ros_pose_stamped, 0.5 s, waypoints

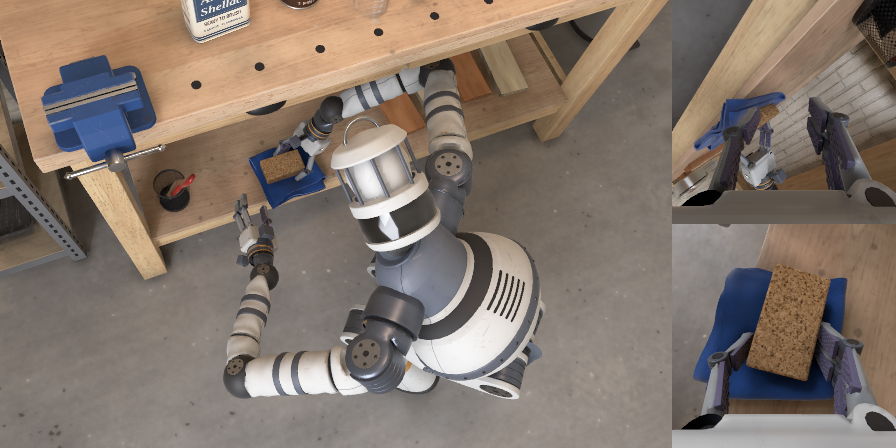R 520 -266 30, 31 40 -86, 86 -50 8, 78. L 552 -92 65, 52 -78 -35, 77 25 59, 60. Camera 210 491 1664, 7 -37 -93, -92 -39 8
right_pose: {position: {x: 0.5201, y: -0.2663, z: 0.0302}, orientation: {x: -0.831, y: -0.491, z: -0.243, w: 0.095}}
right_gripper: {position: 0.0777}
left_pose: {position: {x: 0.5522, y: -0.0919, z: 0.0646}, orientation: {x: 0.606, y: 0.556, z: -0.086, w: 0.563}}
left_gripper: {position: 0.0600}

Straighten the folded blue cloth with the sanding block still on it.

right_pose: {position: {x: 0.5195, y: -0.2662, z: 0.0281}, orientation: {x: -0.831, y: -0.492, z: -0.241, w: 0.096}}
left_pose: {position: {x: 0.5023, y: -0.0892, z: 0.0302}, orientation: {x: 0.686, y: 0.403, z: 0.127, w: 0.593}}
